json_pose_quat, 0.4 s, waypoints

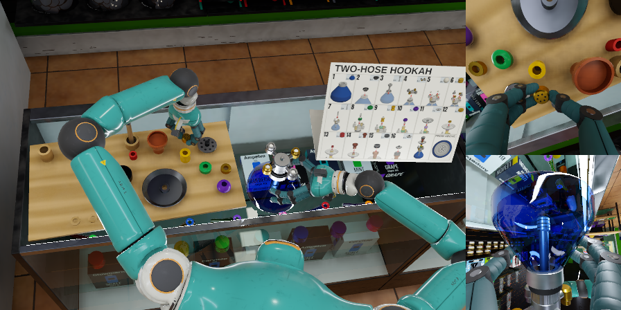R 408 32 87, 8 90 -42, -100 8 -2, 91, tips 0 -52 146, 12 63 148, -12 49 147. L 478 321 70, 0 0 -100, 11 99 0, 13, tips 0 15 145, 12 -15 146, -12 -16 146. Base. Camera -257 95 1190, 54 6 -84, 22 -97 7
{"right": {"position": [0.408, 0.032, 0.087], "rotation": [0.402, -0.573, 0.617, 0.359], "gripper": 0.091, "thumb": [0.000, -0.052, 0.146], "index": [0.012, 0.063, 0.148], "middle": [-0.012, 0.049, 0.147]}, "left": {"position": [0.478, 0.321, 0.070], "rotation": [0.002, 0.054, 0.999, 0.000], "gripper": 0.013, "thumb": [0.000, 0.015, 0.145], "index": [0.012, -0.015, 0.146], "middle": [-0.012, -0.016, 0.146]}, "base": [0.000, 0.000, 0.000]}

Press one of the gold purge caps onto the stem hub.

{"right": {"position": [0.407, 0.033, 0.078], "rotation": [0.397, -0.576, 0.618, 0.359], "gripper": 0.076, "thumb": [0.000, -0.035, 0.146], "index": [0.012, 0.048, 0.150], "middle": [-0.012, 0.035, 0.147]}, "left": {"position": [0.432, 0.207, 0.152], "rotation": [0.001, 0.135, 0.991, 0.000], "gripper": 0.000, "thumb": [0.000, 0.000, 0.138], "index": [0.012, -0.003, 0.142], "middle": [-0.012, -0.004, 0.142]}}
